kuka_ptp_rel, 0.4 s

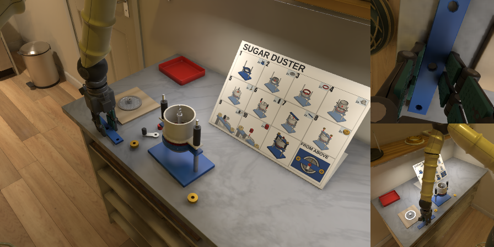R joints 121 11 17 122 -86 -20 26, 575 -147 18, 0 0 -100, 86 -51 0, 29. Torso joints 774. Base. Camera -46 -655 680, 72 25 -65, 33 -94 0

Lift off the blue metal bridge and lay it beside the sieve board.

PTP_REL {A1 0.05, A2 -0.02, A3 -0.03, A4 0.06, A5 -0.09, A6 0.04, A7 0.11}
GRIP(43.6)
